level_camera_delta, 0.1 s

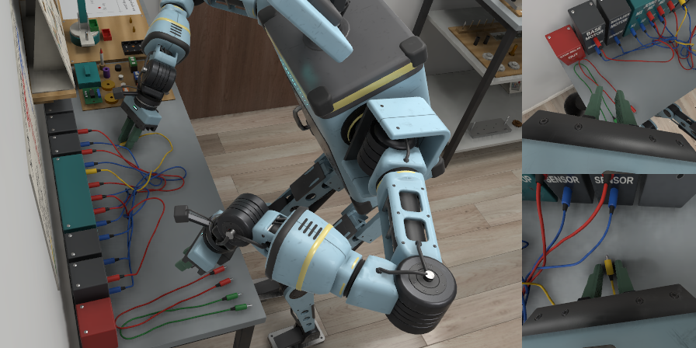R -230 1095 1118, -39 86 -31, -63 0 78, 23. L -29 935 641, -46 87 18, 38 1 93, 23. Base. Camera 1110, 9 72 69, 99 -13 0

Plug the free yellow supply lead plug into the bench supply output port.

R500500501500501500500 B500500500
